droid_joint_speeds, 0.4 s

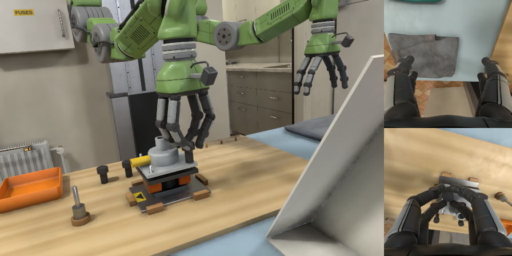R joints -11 26 29 50 130 135 -142, 611 -99 122, 0 0 -100, 22 -98 0, 6, tips 19 -12 146, 18 10 146, -18 11 146, -18 -11 146. L joints 25 -8 71 49 122 145 -173, 478 386 153, 0 0 -100, 0 -100 0, 126, tips 18 74 147, 18 -74 147, -18 -74 147, -18 74 147. Torso joints 804. Base. Camera 1091 -290 280, -89 38 -25, 41 91 -9

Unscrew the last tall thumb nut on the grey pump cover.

[0.00, 0.09, -0.25, 0.24, -0.10, 0.14, 2.13, 0.92, 0.000, 0.000, 0.000, 0.000, 0.000, 0.000, 0.000, 0.000, 0.000, 0.000, 0.000, 0.000, 0.00, 0.00, 0.00, 0.00, 0.00, 0.00, 0.00, 0.00, 0.000, 0.000, 0.000, 0.000, 0.000, 0.000, 0.000, 0.000, 0.000, 0.000, 0.000, 0.000, 0.000, 0.000, 0.000, 0.000]
